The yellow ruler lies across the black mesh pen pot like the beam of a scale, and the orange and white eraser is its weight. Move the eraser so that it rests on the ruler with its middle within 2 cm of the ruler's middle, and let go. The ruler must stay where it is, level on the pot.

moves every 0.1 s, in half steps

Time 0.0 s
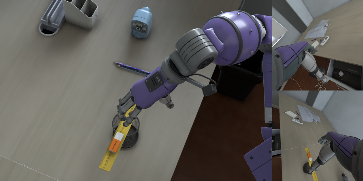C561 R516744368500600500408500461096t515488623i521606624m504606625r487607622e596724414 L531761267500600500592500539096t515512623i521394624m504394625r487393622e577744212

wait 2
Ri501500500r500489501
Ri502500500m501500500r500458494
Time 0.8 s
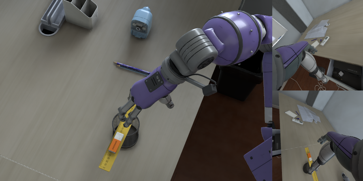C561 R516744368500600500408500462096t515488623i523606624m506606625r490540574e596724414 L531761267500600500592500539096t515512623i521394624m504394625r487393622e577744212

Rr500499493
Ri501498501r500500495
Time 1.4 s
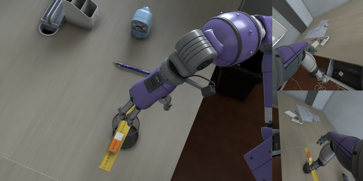C561 R516745368500600500407500463085t515496624i523594626m506598625r490540566e596724414 L531761267500600500592500539096t515512623i521394624m504394625r487393622e577744212

R489524504500512500500t500513500i500489500m500488500
R485528503500516500500t500513500i500489500m500488500
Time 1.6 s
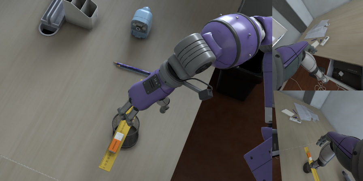C561 R514747368500600500405500467068t515505624i523586626m506589625r490540566e596724414 L531761267500600500592500539096t515512623i521394624m504394625r487393622e577744212

R482534503500518500500t500513500i500489500m500488500
R482536503500520500500t500509500i500495500m500495500
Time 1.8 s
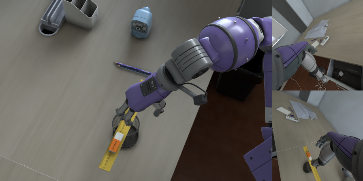C561 R513750369500600500404500472056t515511624i523580626m506583625r490540566e596723414 L531761267500600500592500539096t515512623i521394624m504394625r487393622e577744212

R480542502500522500500t500503500i500496500m500495500
R479544501500524500500t500502500m500496500
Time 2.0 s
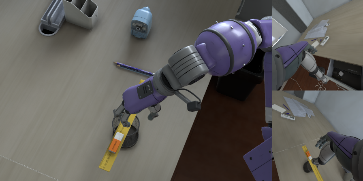C561 R510755369500600500402500482046t515517624i523576626m506579625r490540566e596722413 L531761267500600500592500539096t515512623i521394624m504394625r487393622e577744212

R479548501500524500500t500503499i500496499m500497499
R479548503502526501500t501512498i500493499m500494498r500500497
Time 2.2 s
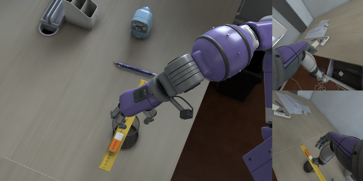C561 R508761369501600500400501491042t515518624i523575625m506576625r490540566e595720412 L531761267500600500592500539096t515512623i521394624m504394625r487393622e577744212

R478548505500526503500t500502500i500499500m500498500r501500500e488476483
R478550505499526502500t500498501i500503501m500501501r500500501e482476480
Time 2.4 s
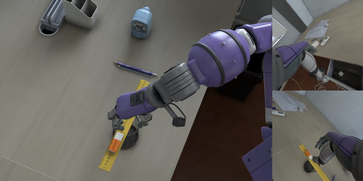C561 R506766369500600500400500501033t516524623i523571625m506573624r490540564e594717410 L531760267500600500592500539096t515512623i521394624m504394625r487393622e577744212

R478548505500526500500
R479544503500524500500i500502500
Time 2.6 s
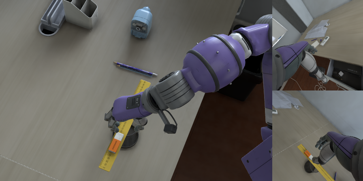C561 R503771370500600500401500511040t515520624i523575626m506575625r490540566e591715408 L531761267500600500592500539096t515512623i521394624m504394625r487393622e577744212

R480540502500522500500
R482538500502522501500t500499500
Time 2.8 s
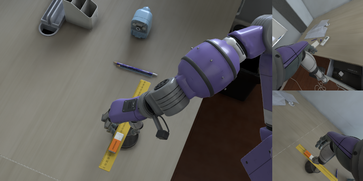C561 R501776370500600500402500519041t515519625i523575625m506575625r490540566e588714406 L531761267500600500592500539096t515512623i521394624m504394625r487393622e577744212

R482536500502522501500
R483534502500518500500
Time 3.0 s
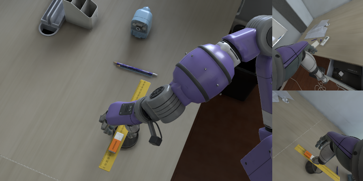C561 R499780370500600500404500527041t515519624i523575625m506575625r490540566e584712404 L531761267500600500592500539096t515512623i521394624m504394625r487393622e577744212

R485528503499516502500
R487524503499514502500
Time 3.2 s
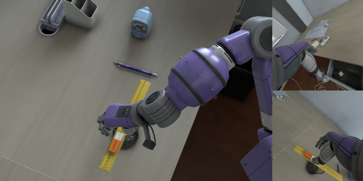C561 R498782370500600500405500531041t515519624i523575625m506575625r490540566e581712403 L531761267500600500592500539096t515512623i521394624m504394625r487393622e577744212

R490518502500510500500
R493512502500506500500
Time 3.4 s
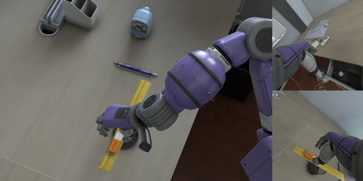C561 R496785371500600500407500537041t515519624i523575625m506575625r490540566e579712402 L531761267500600500592500539096t515512623i521394624m504394625r487393622e577744212

R497506500
hold
